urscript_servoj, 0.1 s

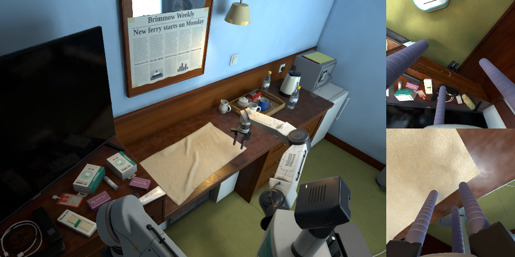R joints 59 124 95 75 86 89 -43, 128 -882 71, 0 1 -100, -58 -82 -1, 52. L joints 152 22 51 71 10 -129 82, 574 147 481, 0 0 -100, 0 100 0, 116. Torso joints 650. Camera 453 425 1205, 0 -78 -62, -99 -7 9
servoj([1.0381, 2.1704, 1.6502, 1.3083, 1.5085, 1.5568, -0.7466]) # right
rq_move(140) # right
servoj([2.6460, 0.3753, 0.8954, 1.2439, 0.1779, -2.2452, 1.4293]) # left
rq_move(0) # left
set_torso([0.650])

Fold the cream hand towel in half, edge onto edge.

servoj([1.0592, 2.1270, 1.5951, 1.1701, 1.5322, 1.5516, -0.9636]) # right
servoj([2.6459, 0.3747, 0.8949, 1.2427, 0.1791, -2.2468, 1.4295]) # left
